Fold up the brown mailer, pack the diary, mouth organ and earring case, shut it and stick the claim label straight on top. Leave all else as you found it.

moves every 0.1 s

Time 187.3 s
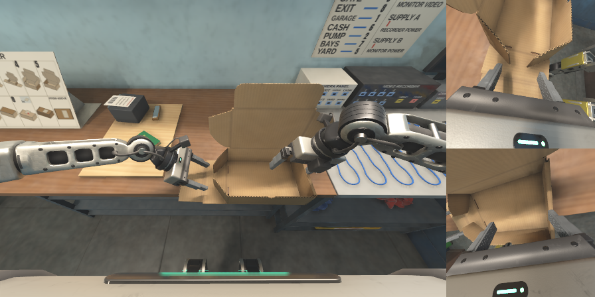C552 R548599308477596516597523498110e622547262 L487615309572570499499500400074e389550277 E500552

R459505503504501517500
R459510503504502517500
R459516503504502517500
R459520503504501517500
R460520504504501516500
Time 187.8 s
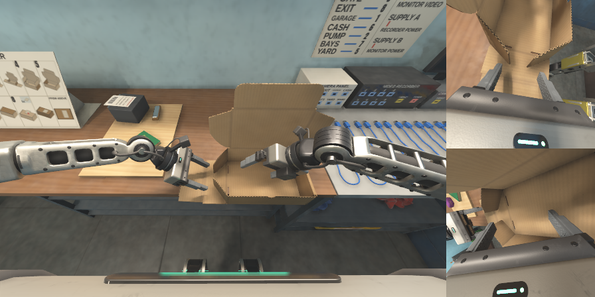C552 R525606310449583524585553498110e617558263 L487615309572570499499500400074e389550277 E500552

R472519502503501511500
R490517500502501505500
R499514500
R501511500
R501509500 L500500500
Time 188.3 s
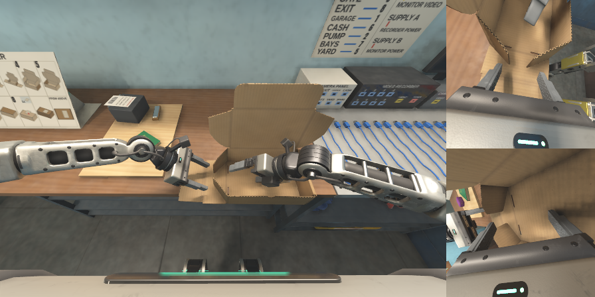C552 R518613310441576527579562499109e614565263 L487615309572570499499500400074e389550277 E500552

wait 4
L500500501
hold
hold
R500507501499501500500 L510500502500500500503
R500507502499502500500 L521500503500500500490
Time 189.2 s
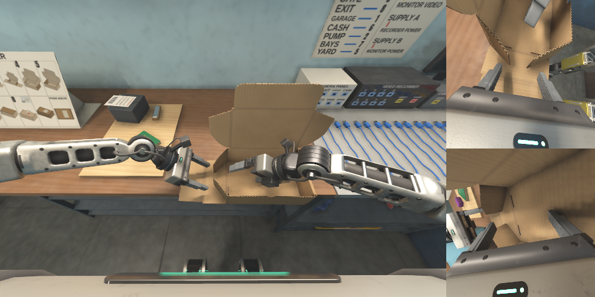C552 R518613310442577527579561499109e614565263 L489615310572570499499501400077e390550279 E500552

L524501502
R501506501500501501500 L522501501500500500491
L521500500
L520500500500500500493
L517500501
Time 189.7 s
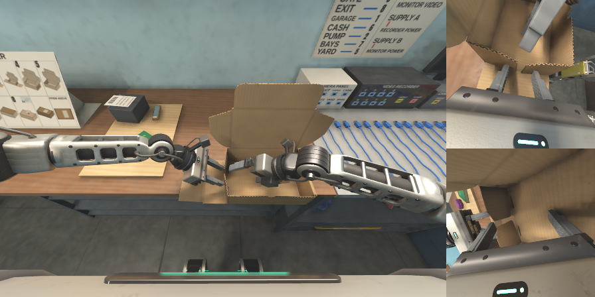C552 R518613311442577528579561497109e614565263 L500615310572570499499500400048e398553286 E500552

L515500501
L512500501
R500507500500500500500 L510501501
R498511500499500493500e492504509 L506501500
R496514500499500486500
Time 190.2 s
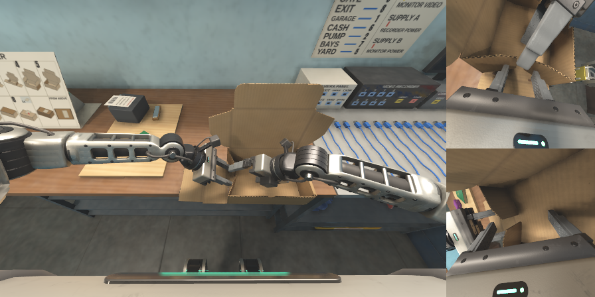C552 R518613311444578528580559497108e612566265 L507615310572570499499501400048e403554289 E500552

R497516500499500483500
R498516500499500483500
R498517500498500483500
R499517500498500484500 L500500501
R501514500499500491500 L496500501
